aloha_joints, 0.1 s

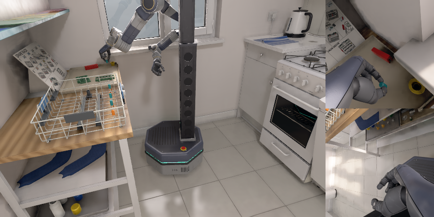R joints -6 -45 0 100 60 -70 0, 69 -4 828, -60 77 -22, 67 33 -67, 12, tips 15 27 124, 15 66 125, 7 43 74, -10 41 66, -21 39 60. L joints -20 47 -57 61 4 -73 78, 509 -164 895, 1 -14 -99, -100 -6 0, 1, tips 15 -35 124, 16 -59 125, 6 -44 66, -10 -41 59, -21 -40 54. Torso joints 672. Base. Camera -1 1399 1328, 5 -87 -50, -100 -2 -6
[-0.347, 0.817, -0.995, 1.059, 0.066, -1.270, 1.366, 0.01, 0.015, -0.035, 0.124, 0.016, -0.059, 0.125, 0.006, -0.044, 0.066, -0.010, -0.041, 0.059, -0.021, -0.040, 0.054, -0.113, -0.793, 0.002, 1.748, 1.055, -1.217, -0.005, 0.13, 0.015, 0.027, 0.124, 0.015, 0.066, 0.125, 0.007, 0.043, 0.074, -0.010, 0.041, 0.066, -0.021, 0.039, 0.060, 0.672, 0.000, 0.000, 0.000]

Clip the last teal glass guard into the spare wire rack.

[-0.241, 0.770, -1.002, 1.235, 0.055, -1.360, 1.308, 0.00, 0.015, -0.040, 0.123, 0.017, -0.053, 0.123, 0.006, -0.044, 0.067, -0.010, -0.041, 0.059, -0.021, -0.040, 0.054, -0.113, -0.793, 0.002, 1.749, 1.054, -1.217, -0.005, 0.13, 0.015, 0.027, 0.124, 0.015, 0.065, 0.125, 0.007, 0.043, 0.074, -0.010, 0.041, 0.066, -0.021, 0.039, 0.060, 0.672, 0.000, 0.000, 0.000]
